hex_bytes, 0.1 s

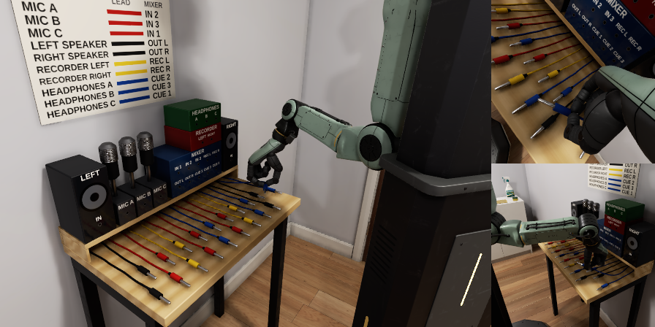R 78 477 933, 18 98 -11, -95 20 24, 0, tips 22 46 129, 25 66 131, 8 53 82, -14 50 72. Base. Camera 539, 1 39 92, 100 -2 0

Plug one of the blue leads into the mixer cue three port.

81C84E7D0824863971FFF800800800800800800800800800800800800800800800
